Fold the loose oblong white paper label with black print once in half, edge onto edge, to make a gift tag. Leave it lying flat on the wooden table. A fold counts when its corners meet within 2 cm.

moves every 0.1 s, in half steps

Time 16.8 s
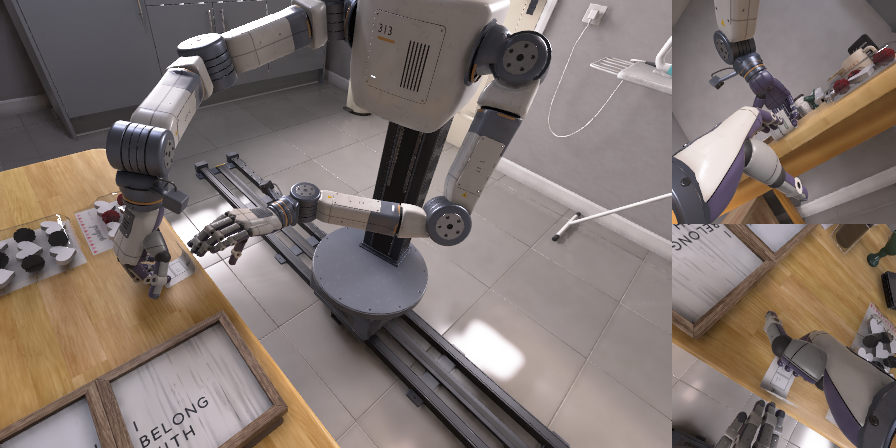C542 R440623349532592524436539434000t582582567i521567625m504566625r487565622l474561609e441564438 L453631367442560445544580541096t515512623i521394624m504394626r488393622l472396602e574621393

L485500495511496495500
L483502487511498495500
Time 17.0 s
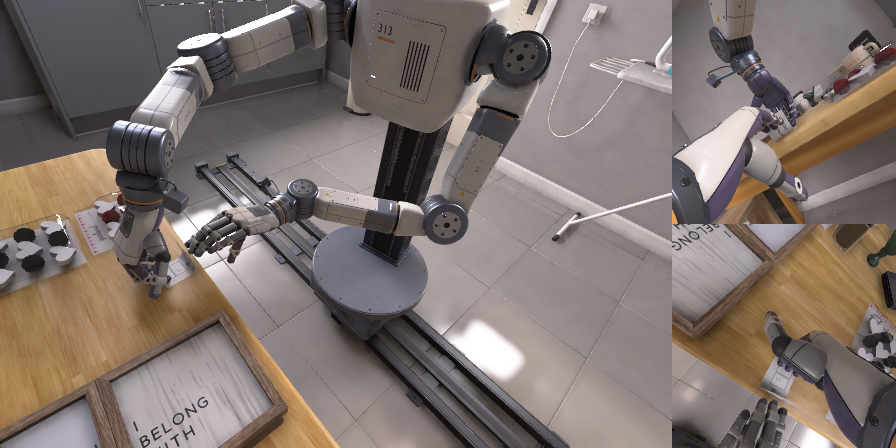C542 R440623349532592524436539434000t582582567i521567625m504566625r487565622l474561609e441564438 L452631367444563446544578544096t515512623i521394624m504394626r488393622l472396602e573621394

L482502483513500494500
L483502485515500493500
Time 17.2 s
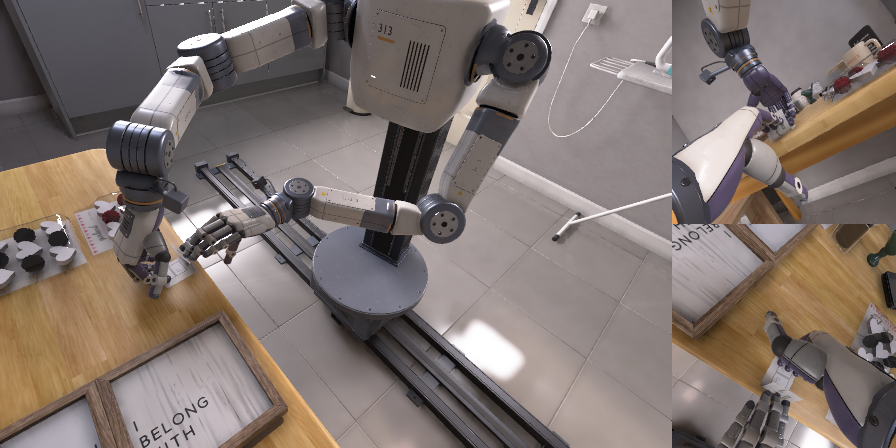C542 R440623349532592524436539434000t582582567i521567625m504566625r487565622l474561609e441564438 L450631366445566449545575548096t515512623i521394624m504394626r488393622l472396602e571621394

L487504487515500493500
L489504490515500493500
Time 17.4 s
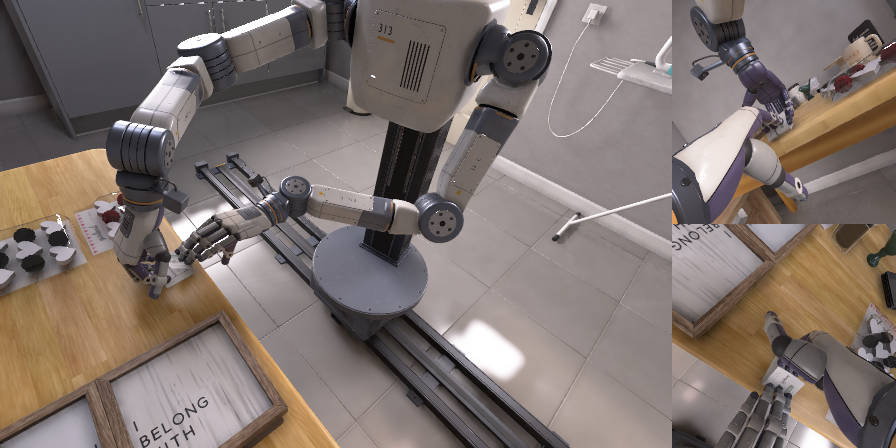C542 R440623349532592524436539434000t582582567i521567625m504566625r487565622l474561609e441564438 L448631365446569452547572551096t515512623i521394624m504393625r488393622l472396602e569620394

R501498502 L493502493513500494500m500501500
R500490500 L496498498513500494500
